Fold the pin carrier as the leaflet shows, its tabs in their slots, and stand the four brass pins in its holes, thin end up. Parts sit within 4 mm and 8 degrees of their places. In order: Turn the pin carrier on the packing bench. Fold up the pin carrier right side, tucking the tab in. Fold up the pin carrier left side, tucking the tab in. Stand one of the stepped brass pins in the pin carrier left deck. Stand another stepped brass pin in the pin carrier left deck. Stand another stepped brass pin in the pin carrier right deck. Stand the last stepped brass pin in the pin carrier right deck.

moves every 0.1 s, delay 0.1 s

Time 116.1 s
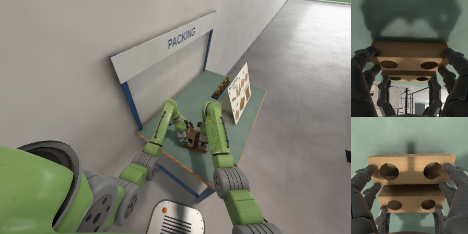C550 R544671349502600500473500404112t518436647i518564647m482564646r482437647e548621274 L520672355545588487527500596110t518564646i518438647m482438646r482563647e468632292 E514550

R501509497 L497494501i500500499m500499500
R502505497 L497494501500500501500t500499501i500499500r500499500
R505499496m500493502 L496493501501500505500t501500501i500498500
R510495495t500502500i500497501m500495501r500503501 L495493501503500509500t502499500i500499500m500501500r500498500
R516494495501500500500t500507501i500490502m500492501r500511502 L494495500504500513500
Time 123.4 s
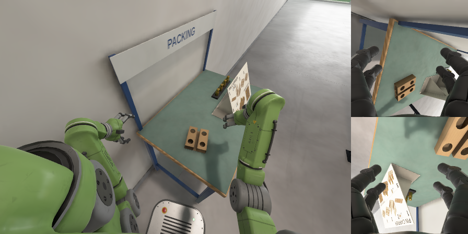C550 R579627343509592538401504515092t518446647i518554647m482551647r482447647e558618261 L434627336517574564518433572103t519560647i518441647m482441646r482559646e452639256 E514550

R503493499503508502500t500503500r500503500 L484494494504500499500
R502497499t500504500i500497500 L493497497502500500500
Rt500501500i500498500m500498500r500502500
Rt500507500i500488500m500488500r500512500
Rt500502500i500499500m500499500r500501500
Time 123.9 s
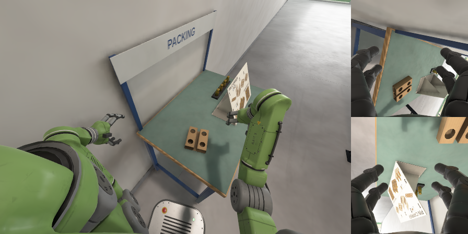C550 R580624343511591541403500525084t518449647i518550647m482549647r482451647e559618261 L428625335518571569518429568103t519560647i518441647m482441646r482559646e452639256 E514550

Rt500501500m500502500r500498500
hold
R500496499 L500497499
R500490499e501491501 L500490499e499491501
R500482499e501483501 L500483499e499483501
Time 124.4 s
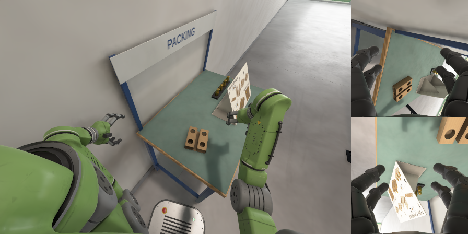C550 R580623343511591541403500525081t518451647i518548647m482548647r482451647e559617261 L428624335517571569518429568103t519560647i518441647m482441646r482559646e451638256 E514550

R500476499e501477501 L500476499e499478501
R500475498e501476501 L500475498e499477501
R500476498e501477500 L500477498e499477501
R500477499e501478500 L500477499e499478501
R500478499500500501500e501478501 L500477499e499477501
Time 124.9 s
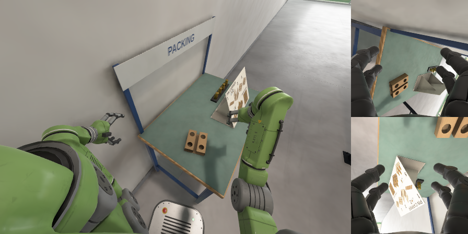C550 R580623343511591541403500525081t518451647i518548647m482548647r482451647e559616262 L428624335517571569518429568103t519560647i518441647m482441646r482559646e451637256 E514550

R500479499e500479500 L500478499e500478500
R500481499e500480499 L500481499e501480499
R500485499e499484498 L500486499e502483497
R500493498 L500493498
hold
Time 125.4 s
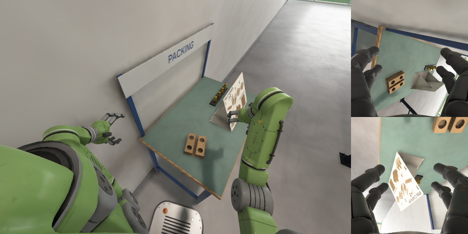C550 R580624343510591541403499525081t518451647i518548647m482548647r482451647e559617261 L428625335517571569518429568103t519560647i518441647m482441646r482559646e452639255 E514550

L500499499
hold
hold
hold
B500496500
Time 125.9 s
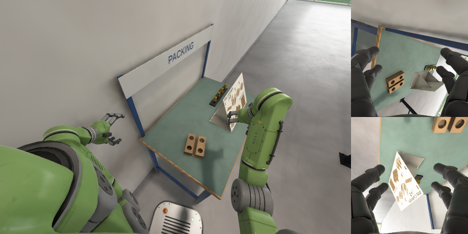C550 R580624343510591541403499525081t518451647i518548647m482548647r482451647e559617261 L428624335517571569518429568103t519560647i518441647m482441646r482559646e452639256 E514550

B500488501
B501480503
B502472504
B502464505
B501457506
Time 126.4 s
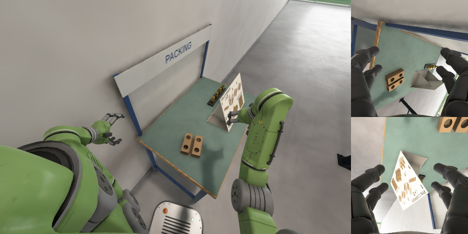C550 R581623342510591541403500525081t518451647i518549647m482548647r482451647e561617261 L429625335518571569517429568103t519560647i518441647m482441646r482559646e453639255 E514550

B502452507
B502447507
B502442507
B503439508
B503437509
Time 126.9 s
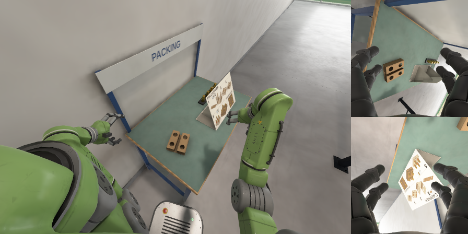C550 R580623343510591541403500525081t518451647i518549647m482548647r482451647e560617261 L429625335518571569517429568103t519560647i518441647m482441646r482559646e452639256 E514550

B503436509
B503436508
B503436508
B502438508
B502442508
